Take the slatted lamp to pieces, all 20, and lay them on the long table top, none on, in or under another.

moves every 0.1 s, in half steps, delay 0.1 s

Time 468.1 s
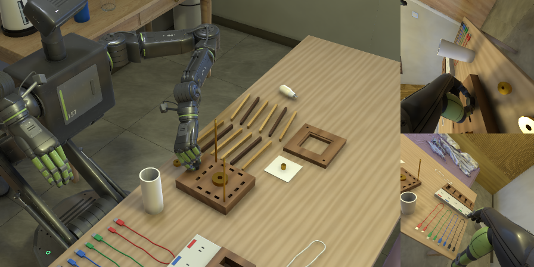C539 R403703468500600500580500440096t515488623i521606624m504606625r487607622l472604602e311680482 L485767536542588478547500589007t515469624i517438624m507455563r490458556l478459551e497716640

L498494501
L498492501
L498488501
L500486500
L498498501
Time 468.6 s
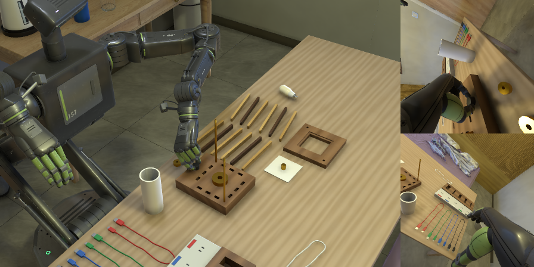C539 R403703468500600500580500440096t515488623i521606624m504606625r487607622l472604602e311680483 L485766536541588478547500588007t515468624i517438624m507455563r490458556l478459551e497716640

hold
hold
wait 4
R498498501 L500498500
R494498496501502497500 Lt504475490r500499499
R490500491503504497500
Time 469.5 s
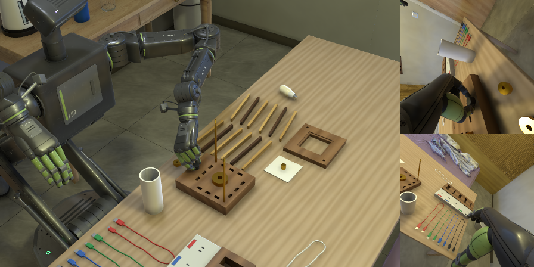C539 R403703468500600500580500440096t515488623i521606624m504606625r487607622l472604602e311680482 L485766536541588478547500588007t515469624i517438624m507455563r490458556l478459551e497716640

R486502486506504493500e487518499
R484502483508506493500
R483502479509506490500e481532497
R482508477511506489500e481540497
R482510477511506489500e482546494
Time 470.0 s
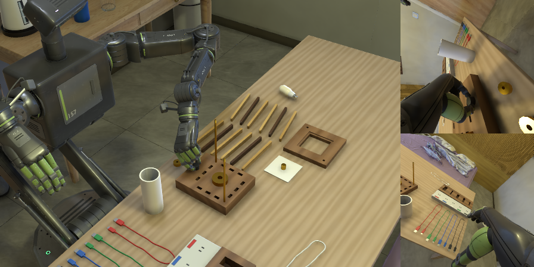C539 R399704464508599507577498436096t515488623i521606624m504606625r487607622l472604602e307686482 L485766536541588478547500588007t516469624i517438624m507455563r490457556l478459551e497716640

R484514476512504487500e485550489
R488518477514502486500e488556487
R498522479515500485500e498560484
R507526484518498486500
R515524489516496487500e514558477
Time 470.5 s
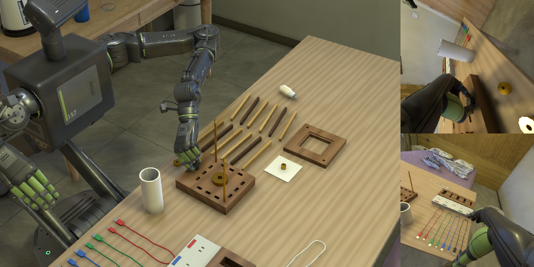C539 R397709458521596520575497434096t515488623i521606624m504606625r487607622l472604602e304701478 L485766536541588478547500588007t516469624i517438624m507455563r490457556l478459551e497716640

R526526496516492487500e522554476
R538522504514490488500e532552472
R549522510513486490500
R559516517510482492500e558546463
R567510526507480495500e551514472 Le502498499
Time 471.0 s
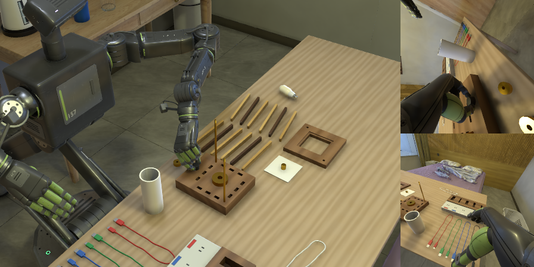C539 R407716458529589536581497442096t515488623i521606624m504606625r487607622l472604602e312718470 L485766536542588478547500588007t516469624i517439624m507455563r490457556l478459551e497716640

R570502534505478496500e558504472
R573500541501476497500e570504471
R573494546497478499500e574498474
R570490549494478500500e569484478
R564488551490478502500e566474482
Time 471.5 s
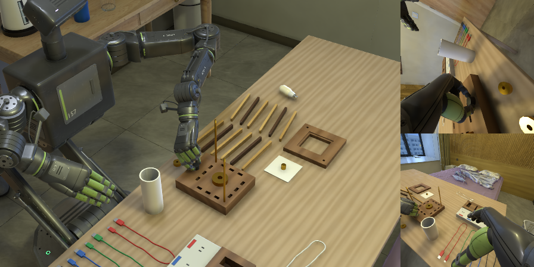C539 R426716469522588543592497460096t515488623i521606624m504606625r487607622l472604602e330720463 L485766536541588478547500588007t516469624i517439624m507455563r490457556l478459551e497716640

R558484552488480503500e566470488 Le502502499
R553484550487482505500e562464492 Le502500499
R546486548485484506500e557460496
R540486544483486505500e549460499
R533486538484490504500e540460503
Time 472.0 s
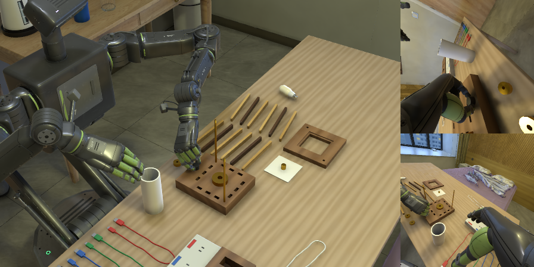C539 R441713481510593534597498477096t515488623i521606624m504606625r487607622l472604602e348712460 L485766536541588478547500588007t516469624i517438624m507455563r490457556l478459551e497716640

R526488532486490503500e535462505
R520490528487492505500e528466506
R515490522488494503500
R511492517490496502500e517478504
R506494510494498502500
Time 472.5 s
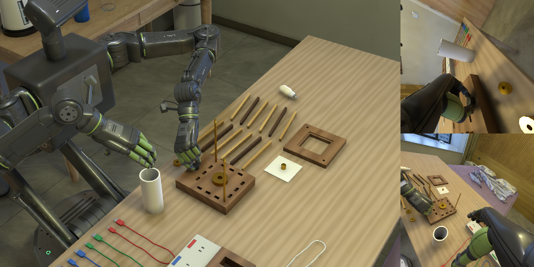C539 R447711488504597523599500485096t515488623i521606624m504606625r487607622l472604602e357702461 L485766536541588478547500588007t516469624i517438624m507455563r490457556l478459551e497716640

R505496507496498502500
R501498502 L498498501
hold
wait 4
R497496503
hold
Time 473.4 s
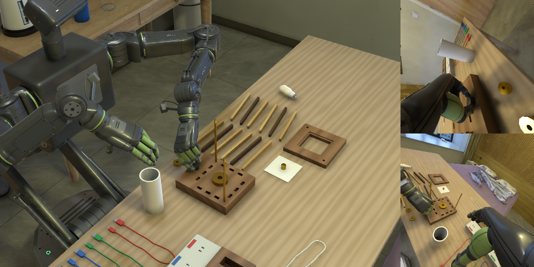C539 R448710489503598521599500486096t515488623i521606624m504606625r487607622l472604602e359700461 L485766536541588478547500588007t516469624i517438624m507455563r490457556l478459551e497716640

hold
R501498502t500501500i500499500m500499500r500499500l500499500
R512504508t500504501i500495501m500495500r500495500l500497502
R528514515t500510501i500490501m500489500r500489500l500493504
R546524527t500514501i500487501m500488500r500488500l500493504
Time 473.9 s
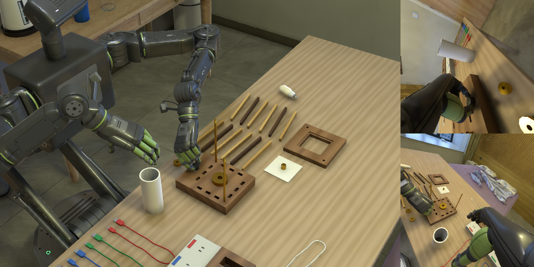C539 R450711490503598521599500486096t515491624i521602625m504603625r488603622l472603603e360700461 L485766536541588478547500588007t516469624i517438624m507455563r490457556l478459551e497716640

R559530534t500513500i500488500m500488500r500488500l501492504
R565534536t500512500i500489500m500488500r500488500l501490504e555498512
R565534536t500512500i500489500m500488500r500488500l500489503
R563532537t500514500i500488500m500488500r500488500l500489501
R562534535t500512500i500489500m500488500r500488500l500489500
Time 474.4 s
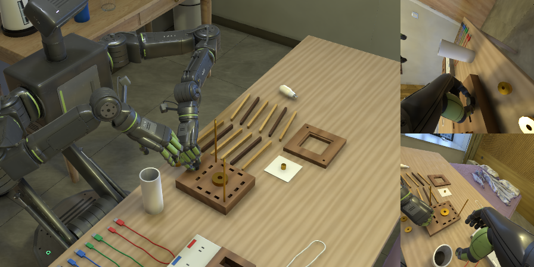C539 R466720499502598521599501486056t515511624i521582626m504583625r488583622l472586610e373700464 L485766536541588478547500588007t516469624i517438624m507455563r490457556l478459551e497716640

R559542532t500510500i500488500m500488500r500488500l500490499
R552548531t500509500i500487500m500488500r500488500l500489500
R544554529t500509500i500487500m500488500r500488500l500488500
R542562528t500503500i500494500m500495500r500495500l500495500
R539564527t500504500i500493500m500494500r500494500l500495500
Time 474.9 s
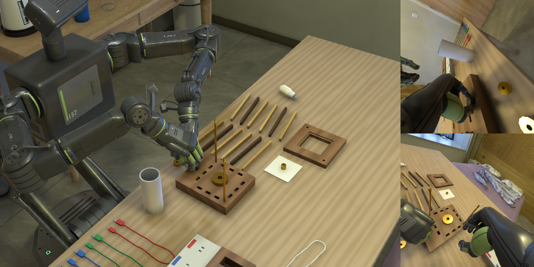C539 R481733507502598521599501486022t515527625i521563626m504564626r488564622l472568609e387704468 L485766536541588478547500588007t516469624i517438624m507455563r490457556l478459551e497716640

R534566525t500504500i500494500m500495500r500494500l500495500
R529568523t500505500i500493500m500495500
R525572520t500505500i500493500m500494500r500494500l500495500
R519574516t500505500i500493500m500494500r500494500l500495500
R513574510t500505500i500495499m500494500r500494500l500495500
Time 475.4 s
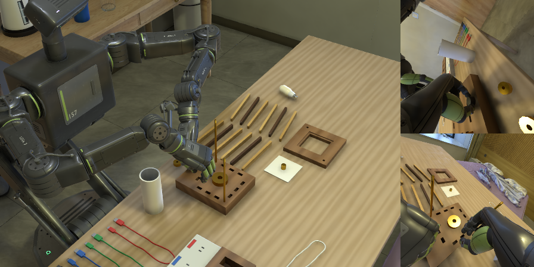C539 R490753513502598521599501486008t515533625i521554626m504557626r487556622l472562609e396713472 L485766536541588478547500588007t516469624i517438624m507455563r490457556l478459551e497716640

R505560507t500506500m500495500l500495500
R500544504t500506500l500495500
R498522501t500506500l500495500
Rt500505498i500501500m500499499
Rt501508498i500500499m500498499
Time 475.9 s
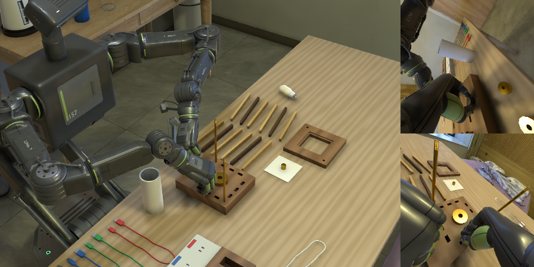C539 R492765515502598521599500486000t515538626i521548625m504551626r488551622l472554609e397720473 L485766536541588478547500588007t516468624i517438624m507455563r490457556l478459551e497716640

Rt501511496i500497499m500497499
Rt503521492i499492497m500495498
Rt502515494i499495497m500498498
Rt502516494i499494497m500498498
Rt503518492i499491496m501497498
Rt504520491i499490495m501496498
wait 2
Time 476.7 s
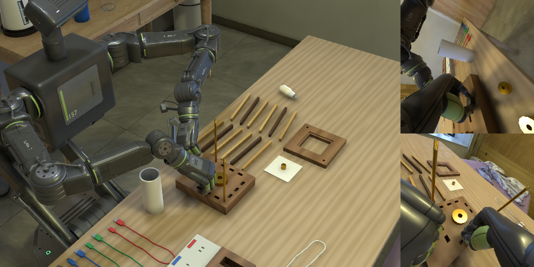C539 R492765514503598521599500486000t513542624i520548625m504549624r488551622l472553609e397720473 L485766536541588478547500588007t516468624i517438624m507455563r490457556l478459551e497716640

R497502499
R498508501
R498514501t504519492
R498516501
R496520502
